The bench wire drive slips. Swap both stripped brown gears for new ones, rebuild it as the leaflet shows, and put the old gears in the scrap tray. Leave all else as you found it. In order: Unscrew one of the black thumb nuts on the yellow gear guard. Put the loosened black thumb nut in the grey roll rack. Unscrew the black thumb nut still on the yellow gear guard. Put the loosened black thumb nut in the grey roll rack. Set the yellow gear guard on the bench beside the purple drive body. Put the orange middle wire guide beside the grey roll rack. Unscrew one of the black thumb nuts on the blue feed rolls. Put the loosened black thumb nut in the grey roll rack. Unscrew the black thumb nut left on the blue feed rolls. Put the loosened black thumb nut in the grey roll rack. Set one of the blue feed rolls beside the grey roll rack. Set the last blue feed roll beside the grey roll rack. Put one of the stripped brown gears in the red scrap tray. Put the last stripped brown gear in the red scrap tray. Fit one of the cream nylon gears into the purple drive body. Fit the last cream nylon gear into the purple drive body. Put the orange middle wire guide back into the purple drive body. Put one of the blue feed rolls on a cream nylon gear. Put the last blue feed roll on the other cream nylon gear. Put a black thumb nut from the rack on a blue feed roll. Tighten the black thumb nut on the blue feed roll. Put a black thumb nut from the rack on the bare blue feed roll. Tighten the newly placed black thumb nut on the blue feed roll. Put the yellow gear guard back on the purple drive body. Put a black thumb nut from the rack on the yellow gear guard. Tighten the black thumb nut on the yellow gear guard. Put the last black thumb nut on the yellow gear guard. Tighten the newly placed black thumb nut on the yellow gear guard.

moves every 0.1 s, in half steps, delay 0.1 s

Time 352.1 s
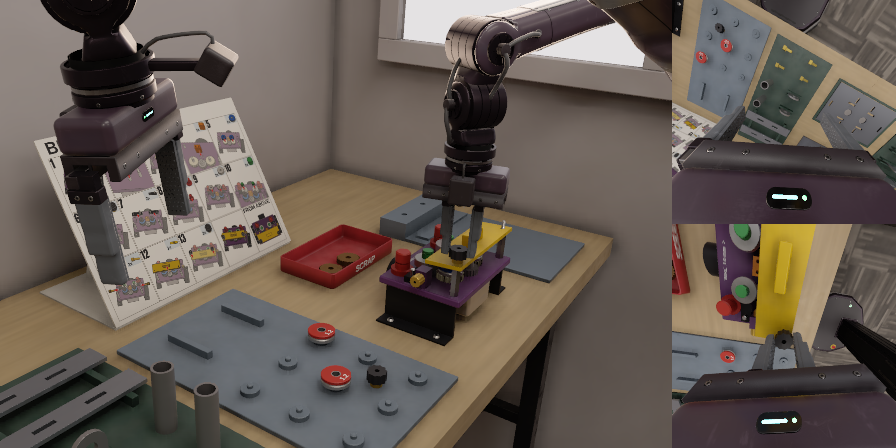C522 R550602477500600500590500456026e615509502 L464562388511599509477512403110e501477322

R504506501500610500500e494508498
R504506501500608500500e493502497
R504506501500608500500
R504506500500610500500
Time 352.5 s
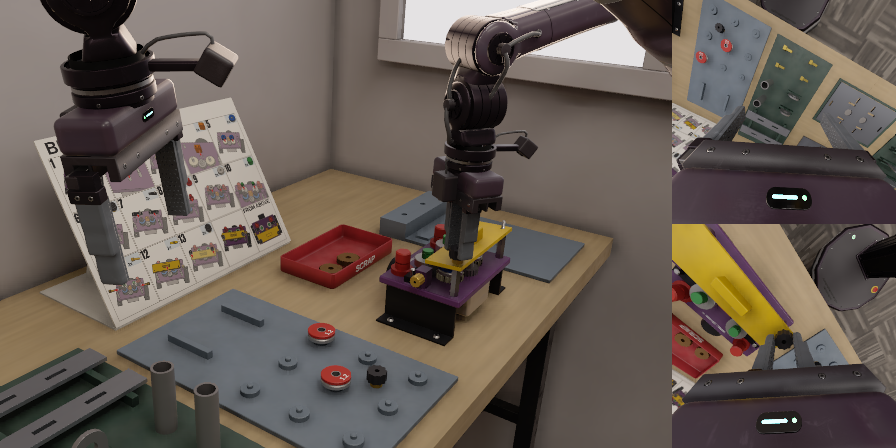C522 R550602477500600500528500404026e615508502 L464562388511599509477512403110e500477322

R504508500500608500500e496512499
R504508500500608500500e496510499
R504506500500600500500e496514499
R503506499500562500500
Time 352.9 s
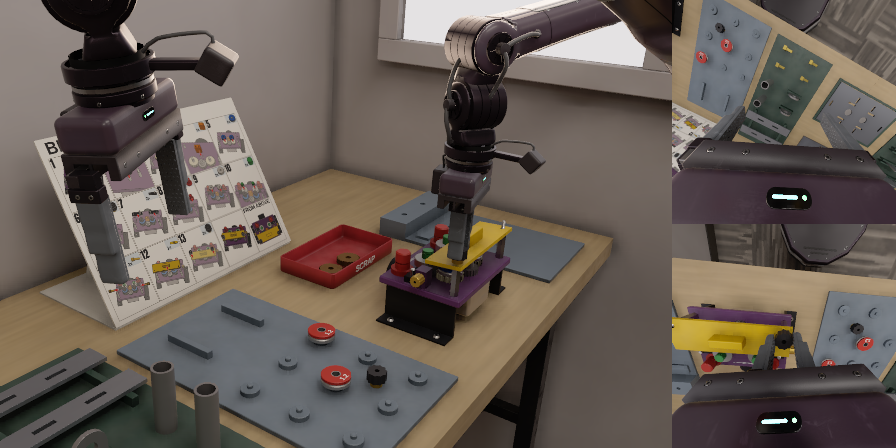C522 R550603477500600500440500420026e616511502 L464562388511599509477512403110e501477322

R503506499498522499500
hold
R503506499500502500500
hold
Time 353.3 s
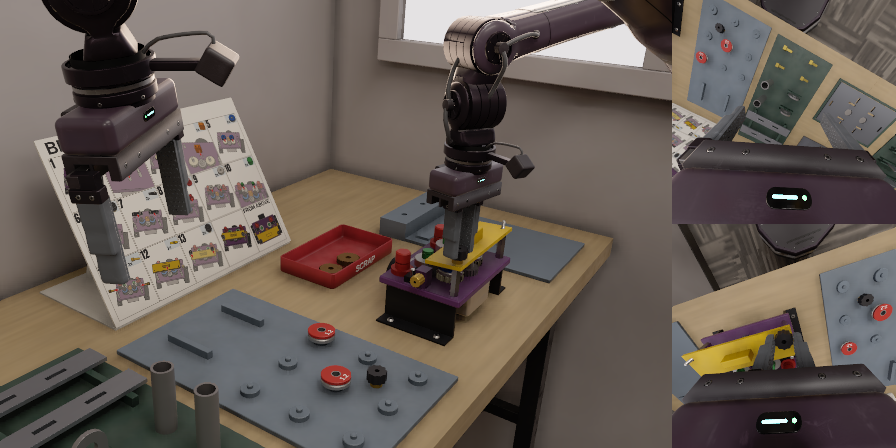C522 R550603477500600500427500432026e615512502 L464562388511599509477511403110e500477322

hold
R502500501
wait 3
R503498499
hold
hold
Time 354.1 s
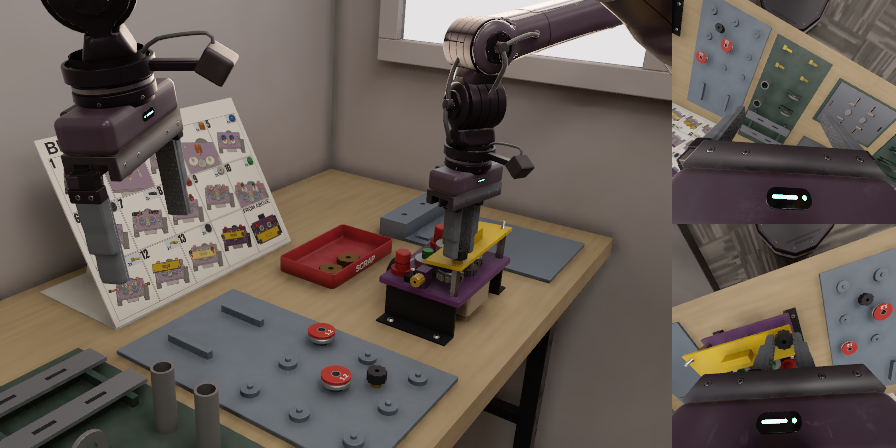C522 R550603477500600500426500432026e616512502 L464562388511599509477511403110e501477321

hold
R503500499500500500514
R503504499500498500508
R504506500500496500500
R504506500500492500500
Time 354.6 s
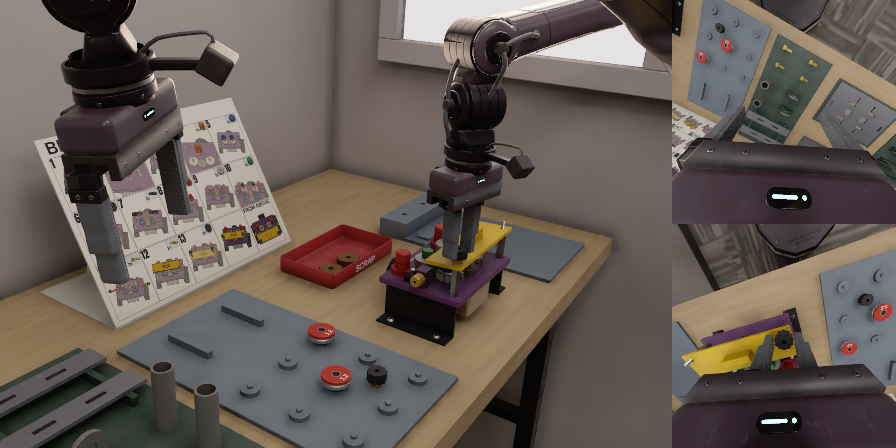C522 R550603477500600500427500432037e616512502 L464562388511599509477512403110e501477321

R502502501500482500500
R501500498500446500500
R501498496500408500500e486470497
R503496497500392500504
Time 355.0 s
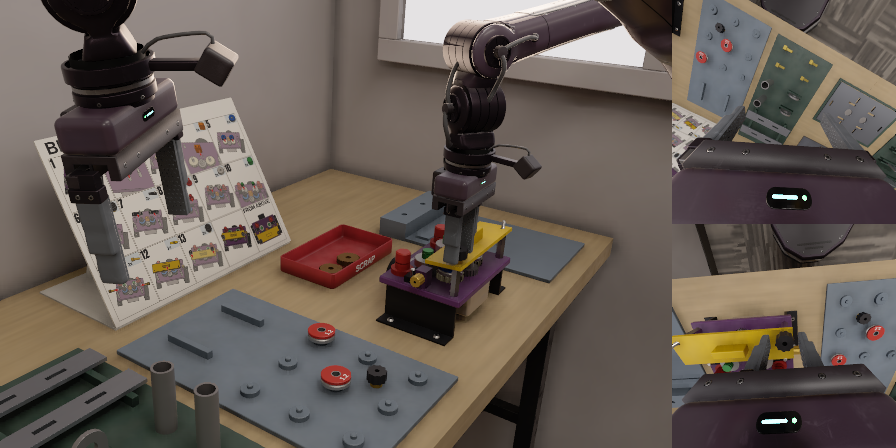C522 R550604477500600500452500412040e615512502 L464562388511599509477511403110e501477321

R503496499500388500500e489476496
R503500499500388500500
R502498501499390502500
R502498501500390500500e489482496
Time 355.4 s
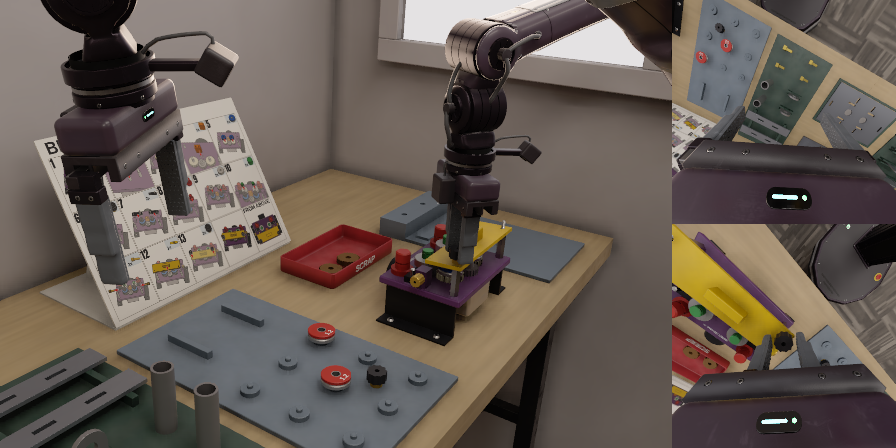C522 R550604477500600500535500406034e614506501 L464562388511599509477511403110e501477321

R502498501500388500500
R503498499500388500500
R503498497500390500500
R501498498500390500500
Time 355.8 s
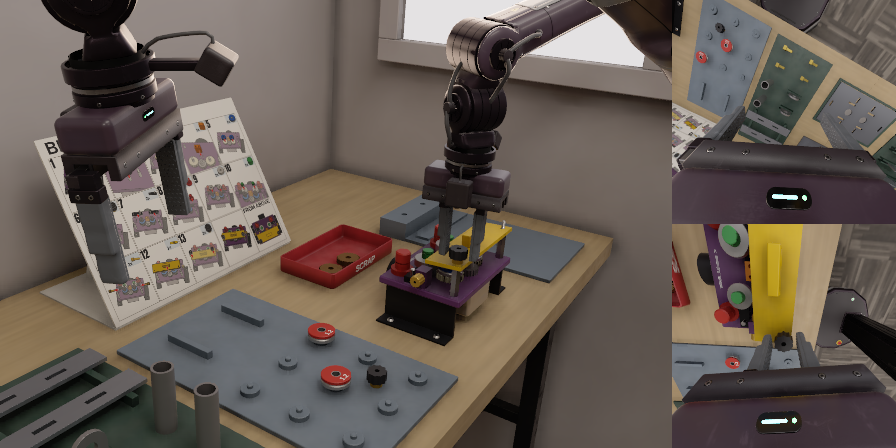C522 R550603477500600500597500475034e613502501 L464562388511599509477511403110e501477321

R500500500499390502500
R501500498499388502500
R504498500500388500500e489482496
R503498499500388500500
